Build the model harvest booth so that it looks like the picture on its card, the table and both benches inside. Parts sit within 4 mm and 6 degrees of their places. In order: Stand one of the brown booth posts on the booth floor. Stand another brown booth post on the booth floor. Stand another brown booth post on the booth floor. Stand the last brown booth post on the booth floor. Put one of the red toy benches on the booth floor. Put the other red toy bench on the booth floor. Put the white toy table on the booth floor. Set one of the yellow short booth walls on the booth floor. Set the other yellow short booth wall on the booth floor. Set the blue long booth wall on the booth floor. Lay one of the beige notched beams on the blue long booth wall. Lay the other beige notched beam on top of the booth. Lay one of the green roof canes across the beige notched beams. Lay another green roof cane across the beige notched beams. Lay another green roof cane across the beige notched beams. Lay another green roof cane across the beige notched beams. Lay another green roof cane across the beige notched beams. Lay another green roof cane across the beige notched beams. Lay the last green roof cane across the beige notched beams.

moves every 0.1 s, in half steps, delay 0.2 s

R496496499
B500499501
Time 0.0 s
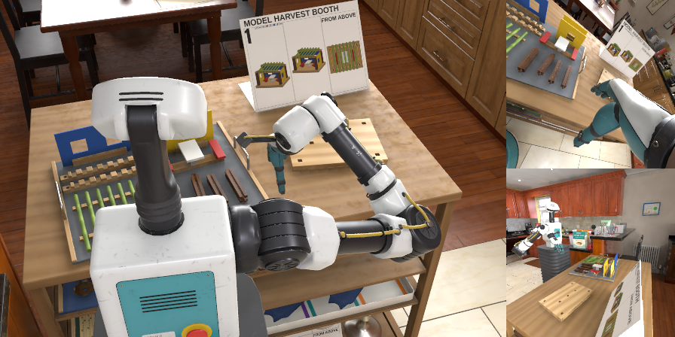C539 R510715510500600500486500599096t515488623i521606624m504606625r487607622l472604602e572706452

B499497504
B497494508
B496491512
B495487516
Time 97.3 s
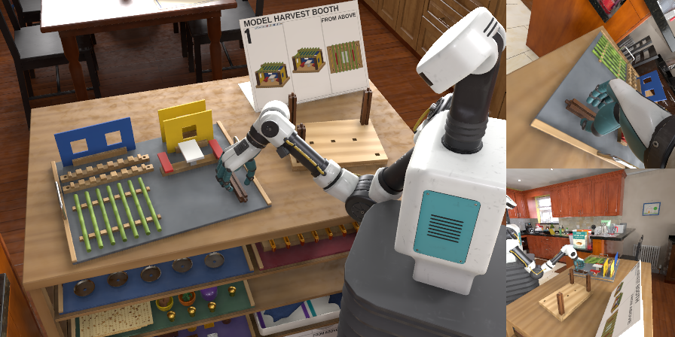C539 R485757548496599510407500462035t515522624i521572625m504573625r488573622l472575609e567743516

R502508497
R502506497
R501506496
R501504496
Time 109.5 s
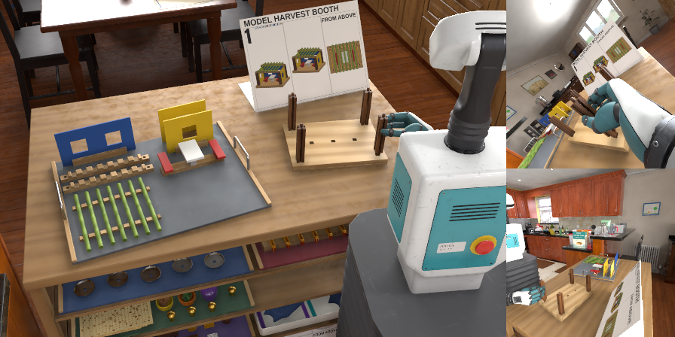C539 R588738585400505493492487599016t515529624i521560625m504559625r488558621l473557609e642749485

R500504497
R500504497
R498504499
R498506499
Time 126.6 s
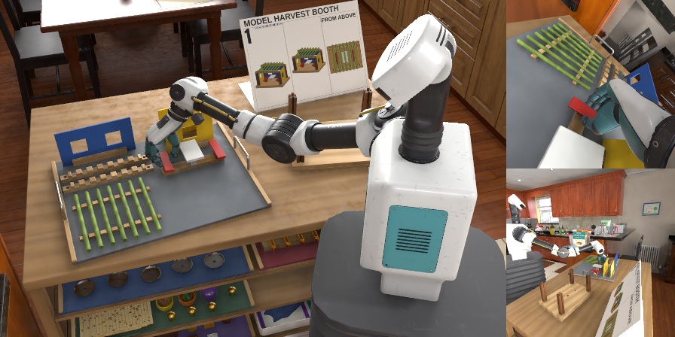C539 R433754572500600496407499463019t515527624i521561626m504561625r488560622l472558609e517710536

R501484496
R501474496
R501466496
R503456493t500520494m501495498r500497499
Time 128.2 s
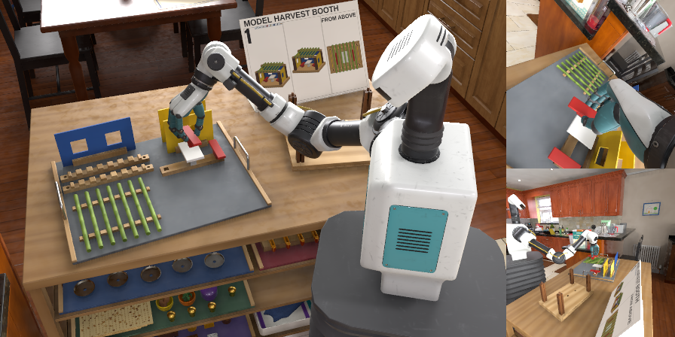C539 R456725565501600498417500445019t516527624i521561626m504561625r488560622l472558609e537715550

R522488492498494499500
R511492496
hold
hold
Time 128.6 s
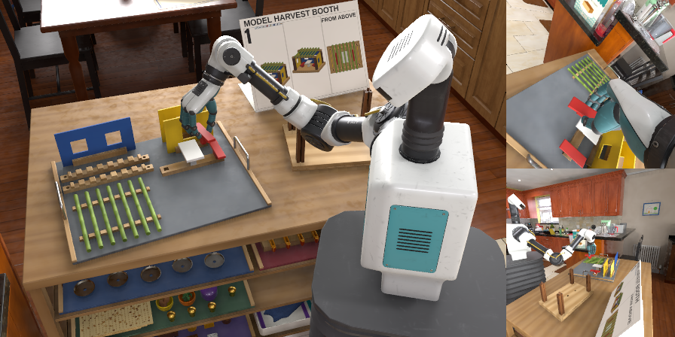C539 R463723563502600497420500440019t515527624i521561626m504561625r488560622l472558609e542714554

hold
hold
hold
R500496497
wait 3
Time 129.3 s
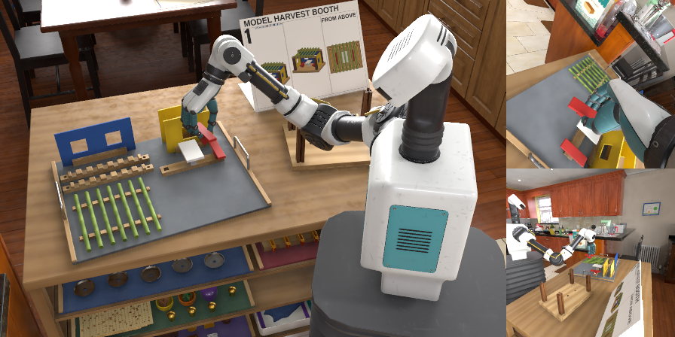C539 R463723564502600497420500440019t515527624i521561626m504561625r488560622l472558609e542714553

B500500497
B500500487
B500500473
B500500459
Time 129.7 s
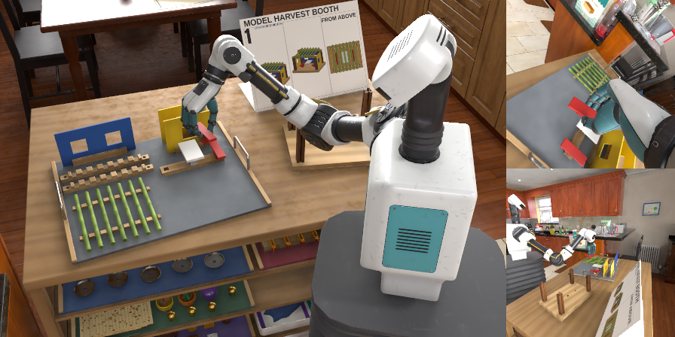C539 R464723565502600497419500442019t515527624i521561626m504561625r488560622l472558609e543714554

B500500448
B500500439
B500500432
B500500429
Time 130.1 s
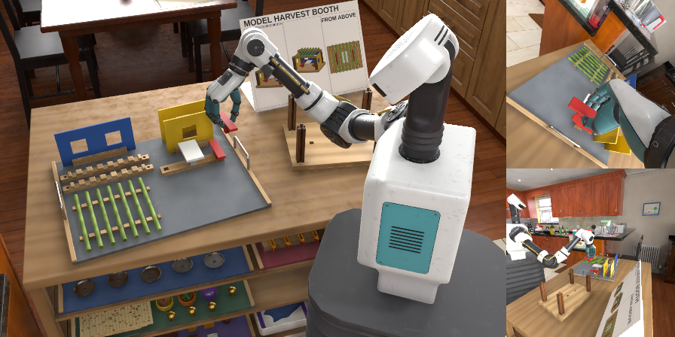C539 R487723582501600497410500457019t515527624i521561626m504561625r488560622l472558609e560714557

B500500427
B500500431
R500496497502500501500 B500500436
R500496497t499520494m500496499 B500500444
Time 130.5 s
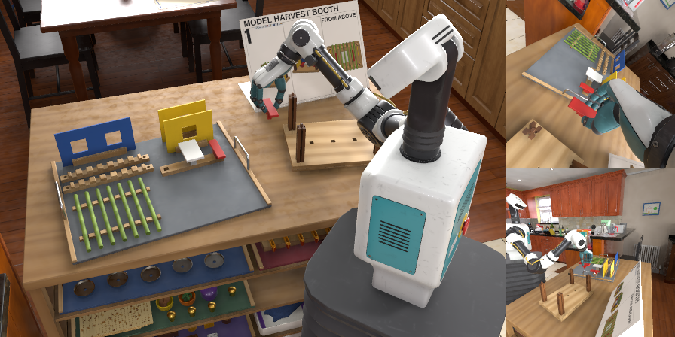C539 R519723596500600497403500477019t515527624i521561626m504561625r488560622l472558609e584714556

B500500455
B500500468
B500500482
hold
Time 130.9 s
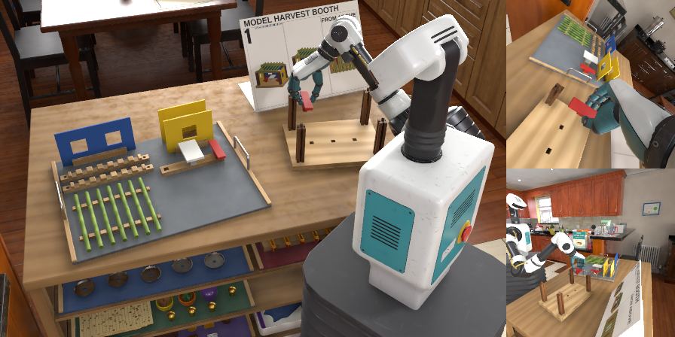C539 R537723601499600497401499489019t515527624i521561626m504562626r488561622l472558609e600714552

hold
hold
hold
hold
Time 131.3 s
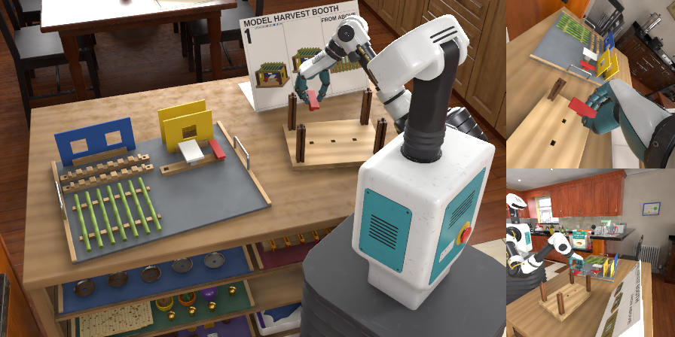C539 R538723601500600497401499490019t515527624i521561626m504562626r488561622l472558609e601714552

R501502496
R501510496500500497500
R501522496498498496500
R501534496498496496500
R501546496498496496500
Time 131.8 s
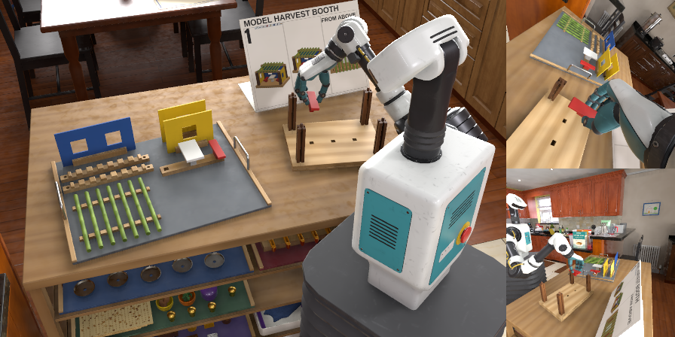C539 R538725601501600497401500490019t515527624i521561626m504562626r488561622l472558609e601716551

R502552494498496493500
R501554493498496493500
R499554494498498493500
R500546497498498496500
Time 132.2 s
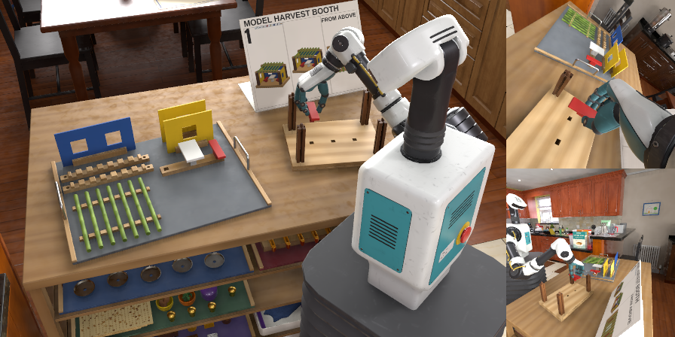C539 R538735600505600495401504486019t515527624i521561626m504562626r488561622l472558609e599720548

R501540498500498497500
R501530498
R500522497
R500516497
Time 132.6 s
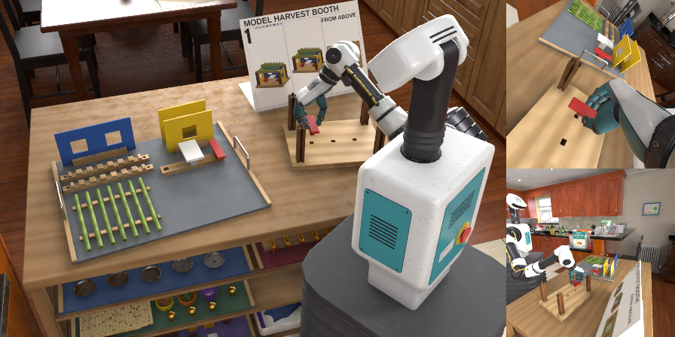C539 R539746600508599494401507485019t515527624i521561626m504562626r488561622l472558609e597723546

R500512497
R500508497
R500504497
hold
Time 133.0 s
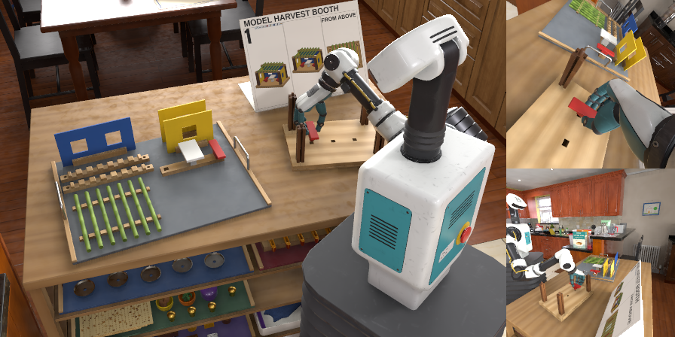C539 R539750600508599494401507485019t515527624i521561626m504562626r488561622l472558609e597724545

hold
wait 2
R501498496
R499498494
R499500494
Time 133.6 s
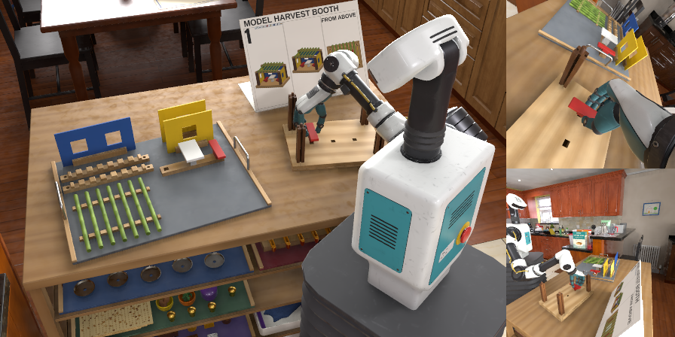C539 R539751600508599494401507485019t515527624i521561626m504562626r488561622l472558609e597724545

R499500494
R498502496
R498504496
R500504497
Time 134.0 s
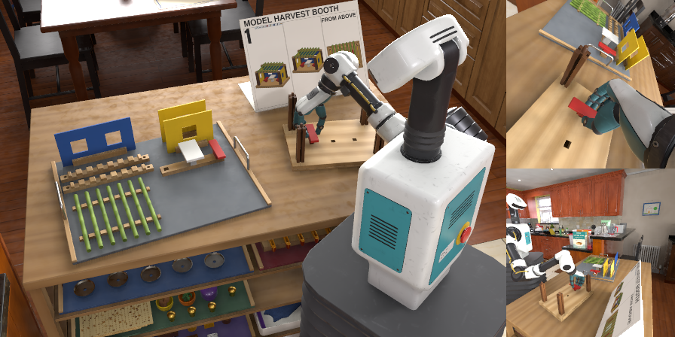C539 R538752600508599494401507485019t515527624i521561626m504562626r488561622l472558609e597725544

R500496497
R500496497
hold
hold
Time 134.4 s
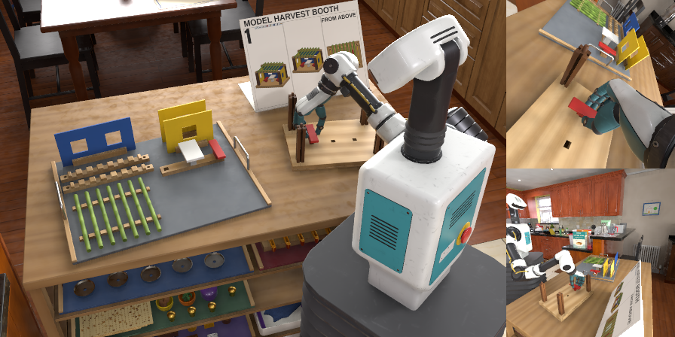C539 R538752600508599494401507485019t515527624i521561626m504562626r488561622l472558609e597725544

hold
hold
hold
R502496497
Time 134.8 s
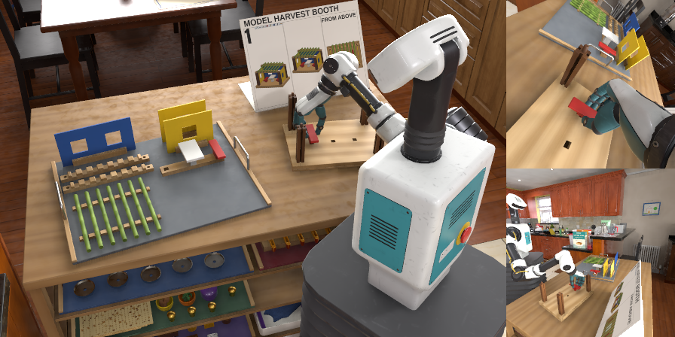C539 R538752600508599494401507485019t515527624i521561626m504562626r488561622l472558609e597725544

R504496498
hold
Rt501519494m500495498
hold
hold
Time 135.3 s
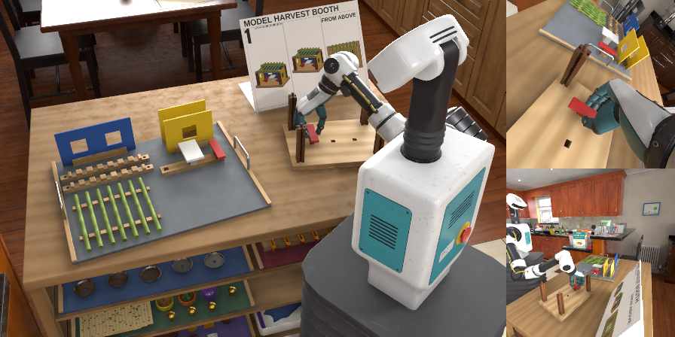C539 R539752600508599494401507485019t515527624i521561626m504562626r488561622l472558609e598725545

hold
R500498497
R498500499
R498502499
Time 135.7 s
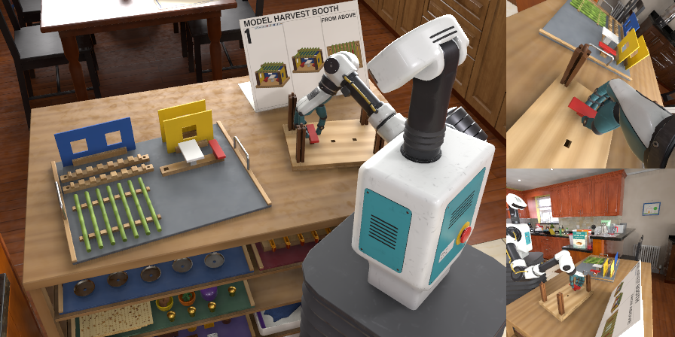C539 R539752600508600494401507485019t515527624i521561626m504561626r488561622l472558609e598725545

R500502497
R501502496
R501502496
R500504497
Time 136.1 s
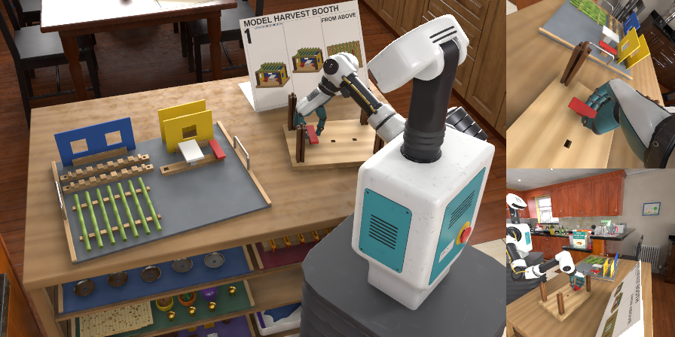C539 R539753600508599494401507485019t515527624i521561626m504561626r488561622l472558609e598725544

R500504497
R500504497
R500504497
R500504497
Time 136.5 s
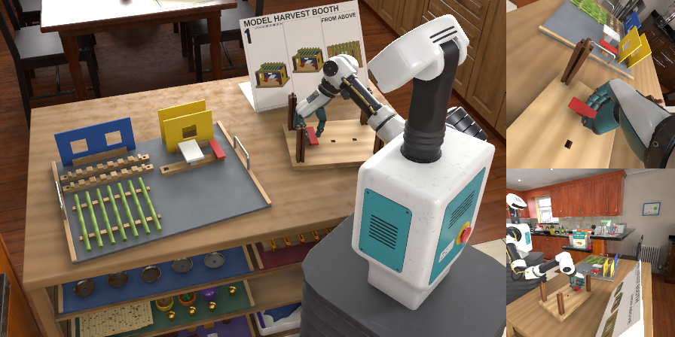C539 R539755600508600494401507485019t515527624i521561626m504561626r488560622l472558609e598725544

R500496497
hold
hold
hold
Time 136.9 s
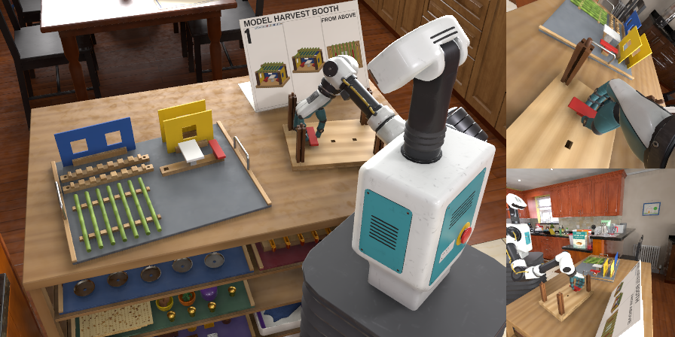C539 R539755600508600494401507485019t515527624i521561626m504561626r488560621l472558609e597725544

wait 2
Rt499518495i500489496m500496498
Rt500508498i500495498m500498499r500499500
Rt500499500i500501500m500501500r500501500
Rt500497500i500503500m500503500r500503500l500503500
Rt500496500i500504500m500505500r500505500l500505500
Rt500490500i500513500m500512500r500513500l500516500
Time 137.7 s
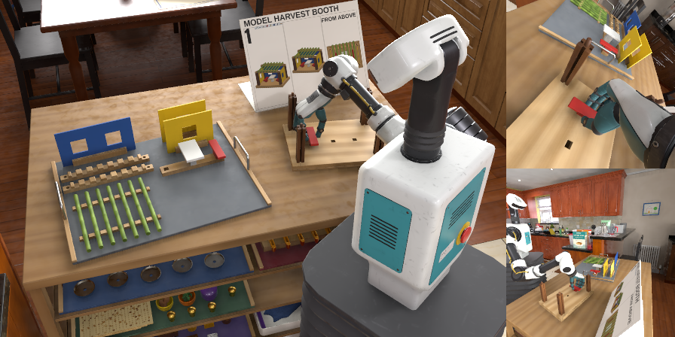C539 R539755600508599494401507485022t515526624i521563626m504562626r488561622l472558609e597725544

Rt500494500i500510500m500510500r500510500l500513501
Rt500498500r500508500l500511500
Rl500505500
Rr500501500
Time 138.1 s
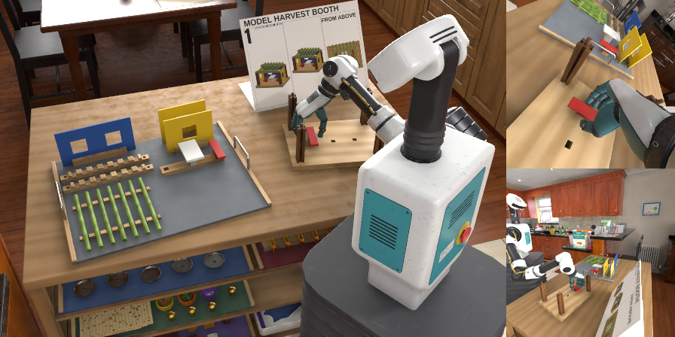C539 R539755600508599494401507485041t515518624i521574626m504574625r488573622l472573610e597725544

hold
hold
R500492497
R500486497
R500476497
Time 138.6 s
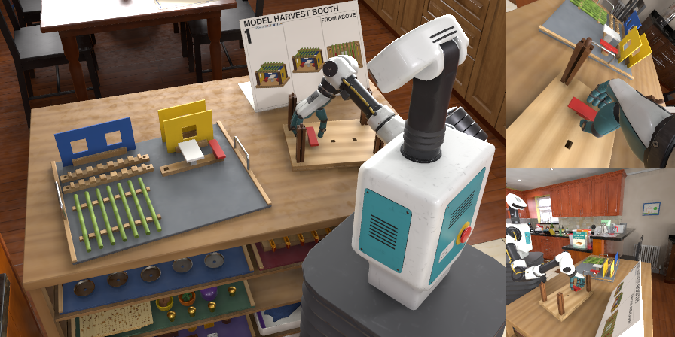C539 R539755600508599494401507485040t515520624i521574626m504574625r488574622l472576610e597725544

R501468496
R497454495
R493444492500502500500
R489436491502504501500
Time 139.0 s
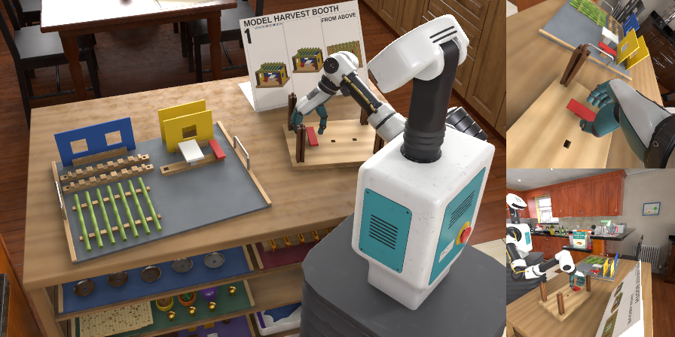C539 R539750600508599494401507485040t515520624i521574626m504574625r488574622l472576610e598724545

R482432491502506504500
R473428492501508506500
R468430492502510507500
R468438492503512505500
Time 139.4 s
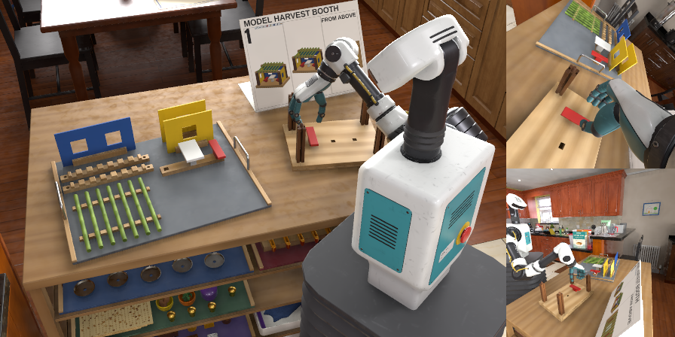C539 R535737599506600495401505488040t515520624i521574626m504574625r488574622l472576610e595720548

R471450492503510505500
R478464492502506504500
R488476496500504503500
R495488496
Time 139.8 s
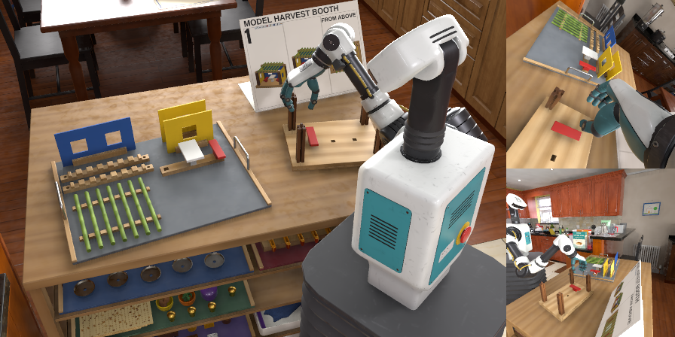C539 R528724598501600496400501496040t515520624i521574626m504574625r488574622l472576610e590719549

hold
hold
B500500501
B500500509
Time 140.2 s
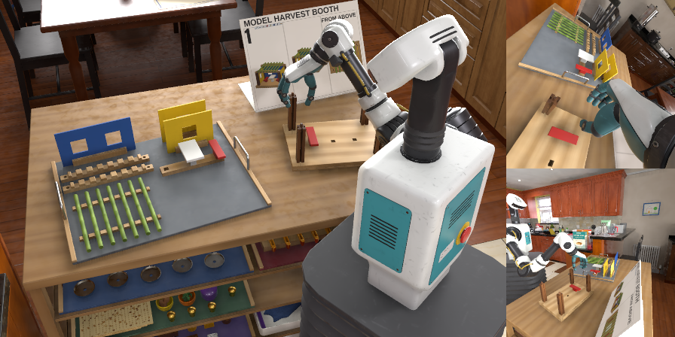C539 R528723598500600496400500497040t515520624i521574626m504574625r488574622l472576610e590718549

B500500524
R500496497 B500500541
B500500553
B500500561
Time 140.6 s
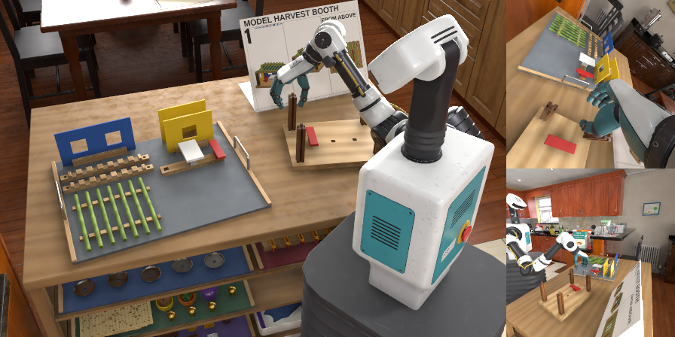C539 R517723594501600496400500490040t515520624i521574626m504574625r488574622l472576610e582718550

B500500565
B500500564
B500500556
B500500545
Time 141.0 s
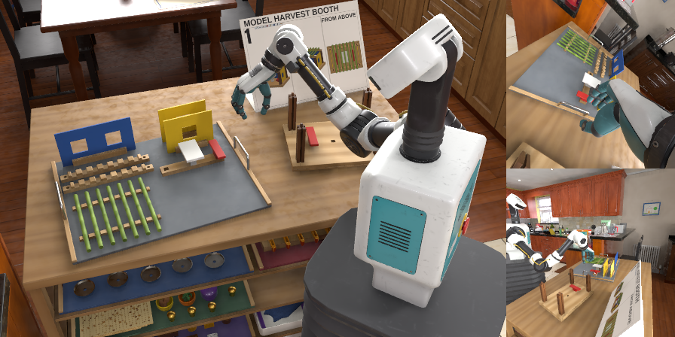C539 R487723580502600496405500469040t515520624i521574626m504574625r488574622l472576610e562718551

B500500529
B500500512
hold
hold
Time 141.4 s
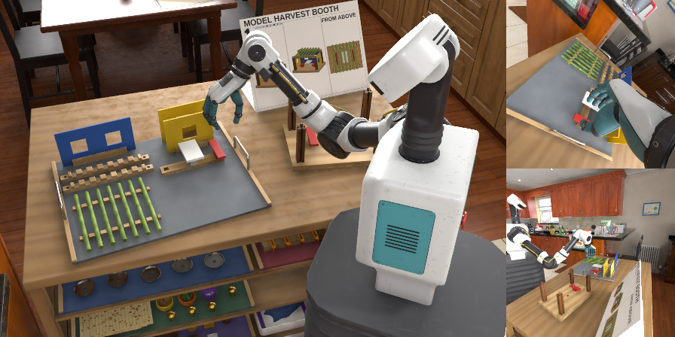C539 R477723574502600497407501462040t515520624i521574626m504574625r488574622l472576610e552718550

R497500500i500499500m500499500 B500500500
R495506503t500501500r500499500l501500500
R491516511
R489524517i500499500r500498500l500499500
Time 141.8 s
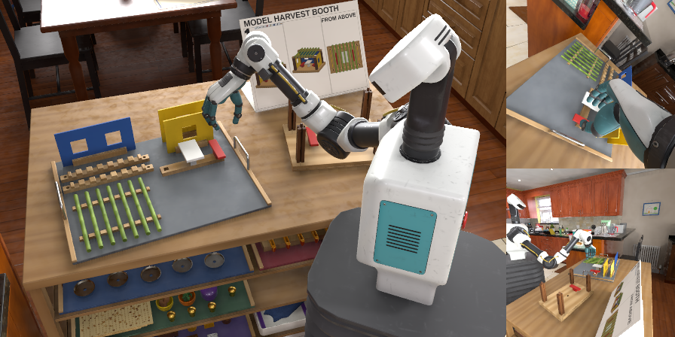C539 R477724575502600496407500462039t515520624i521574626m504574625r488574622l472576610e552718550

R484534523t500505499i500497499m500498499r500499500
R480542528502502501500t499500500i500499500m500499500
R480548528t500504500i500497500m500499500
R483548525t500499500i500501500
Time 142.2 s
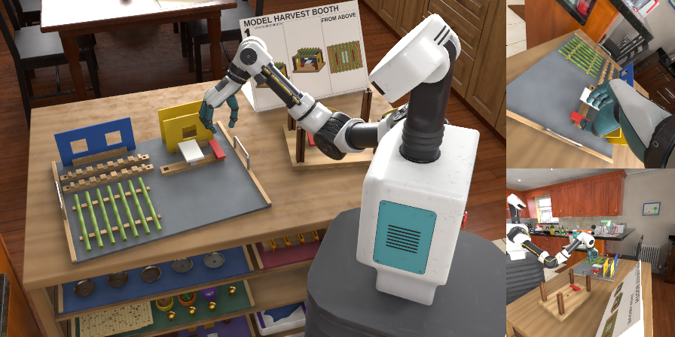C539 R473732580502600496407500463034t515523624i521571625m504572625r488573622l472575610e549718549

R487542520t500499500
R490536515
R494530508
R498522503
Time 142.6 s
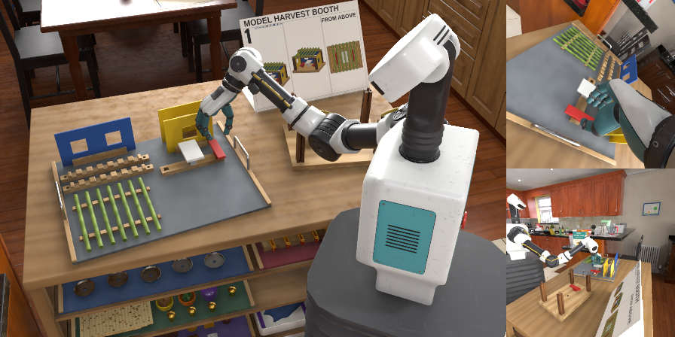C539 R470742585502600496407500463035t515522624i521572625m504572625r488573622l472575610e546718547

R497514500
R498508499
hold
R500498497
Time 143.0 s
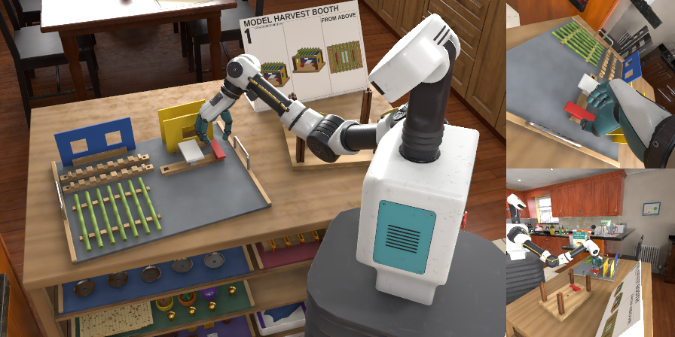C539 R469746586501600497407500463036t515522624i521572625m504572625r488573622l472575610e545718546

hold
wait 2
R502498497
R502500497
R500502497
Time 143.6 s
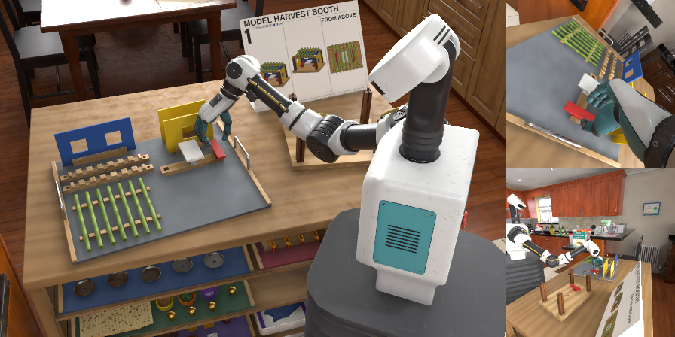C539 R469747586501600497407500463036t515522624i521572625m504572625r488573622l472575610e545718546

R500506497499500502500
R498506496
R501508496
R501506496
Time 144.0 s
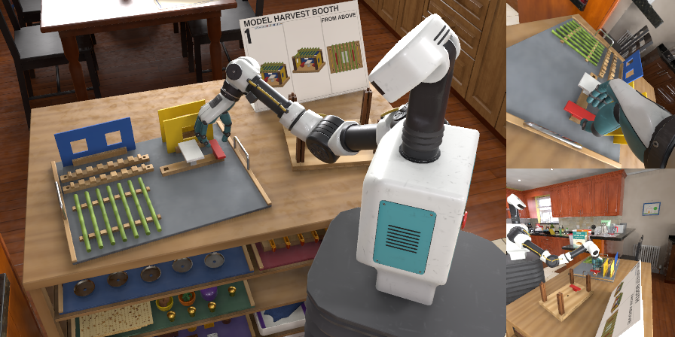C539 R469748586501600496407499463036t515522624i521572625m504572625r488573622l472575610e545719546

R501508496
R500508497
R500508497
R502508497
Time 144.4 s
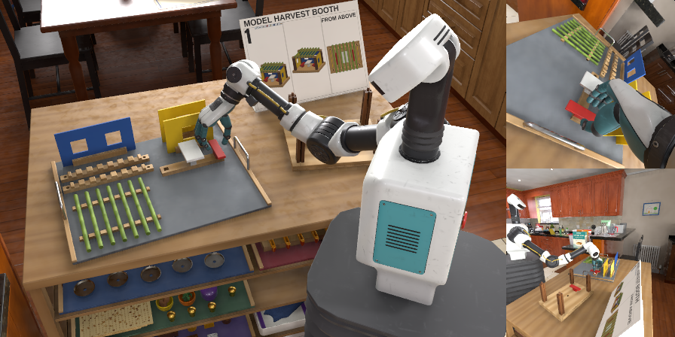C539 R468751586501600496407499463036t515522624i521572625m504572625r488573622l472575610e545719545

R502508497
R502506497
R501504498
R500504497
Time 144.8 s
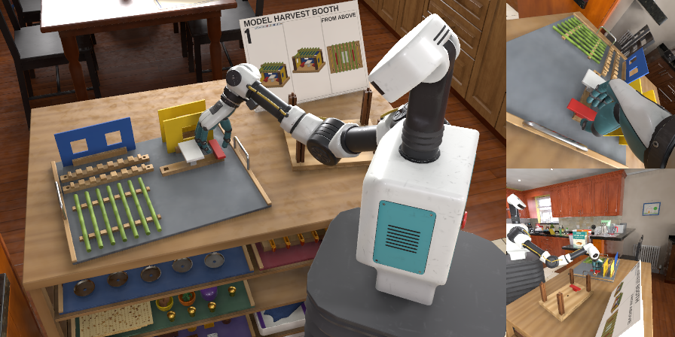C539 R468753586501600496407499463036t515522624i521572625m504572625r488573622l472575610e546720545

R500502497
hold
hold
R502496497
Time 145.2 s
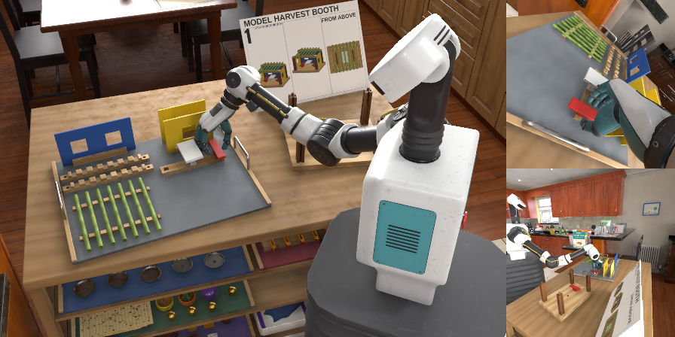C539 R468755586501600496407499463035t515522624i521572625m504572625r488573622l472575610e545720545

hold
Rt500504500i500496500m500495500r500495500l500496500
hold
R500494497t500504500i500496500m500495500r500495500l501495500
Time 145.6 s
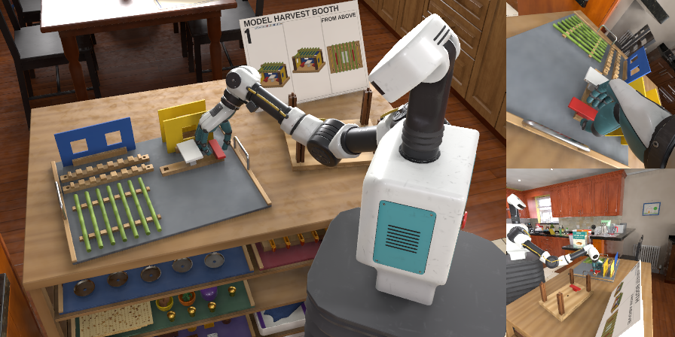C539 R468755586501600496407499463035t515522624i521572625m504572625r488573622l472575610e546720545

Rt500503500i500496500m500495500r500495500l501495500
Rt500503500i500496500m500495500r500495500l500495500
Rt500503500i500496500m500495500r500495500l500495500
Rt500499500i500496500m500498500r500495500l500495500
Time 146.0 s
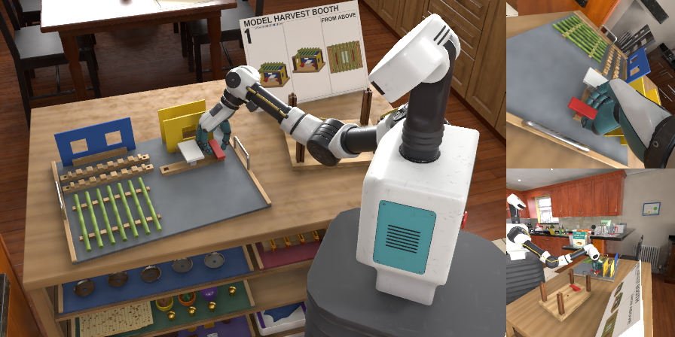C539 R468754586501600496407499463024t515526624i521567625m504565625r488565622l473568610e545720545

Ri500496500m501500500r500495500l500494500
Ri500496500m500501500r500494500l500494500
Rt500502500i500501500m500499500r500499500l500497500
Rt500511498i500498499m500497499r500499499
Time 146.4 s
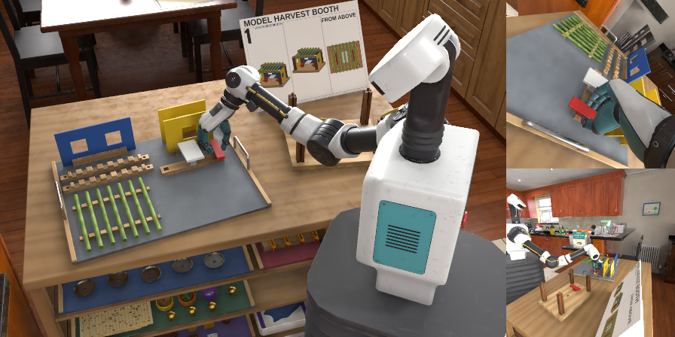C539 R468754586501600496407499463023t515525624i521562625m504563626r487560622l472562610e545720545

Rt501518496i500494498m500495498r500498499
Rt501521494i499490497m500494498
Rt501519494i499489497
Rt501520494i499488496m501493498r501496498l500498500
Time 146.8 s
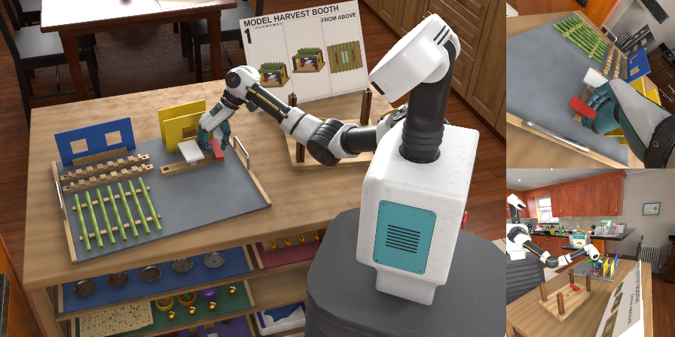C539 R468754586501600496407499463019t516528624i521563625m504562625r487560622l472560610e545720545

hold
R501494498
R502492497r500497499
R502488497502500501500
R502484497
R501474496
